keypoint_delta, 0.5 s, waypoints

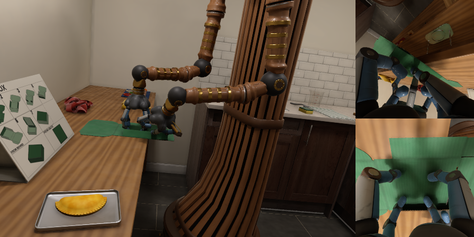R -167 438 1261, 0 100 0, 74 0 -68, 95, tips 0 -61 178, 54 6 178, -3 54 178, -52 3 177. L -68 423 1174, -33 79 52, 2 56 -83, 11, tips 0 -4 177, 35 0 132, 0 -34 132, -34 0 132. Camera 1297, 4 28 96, 99 -13 0

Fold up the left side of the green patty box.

R502506500493499510509500492t500505501i515489502m506515502r486495502 L499497480502502497502497504t500504502i499500500m500500500r500500500
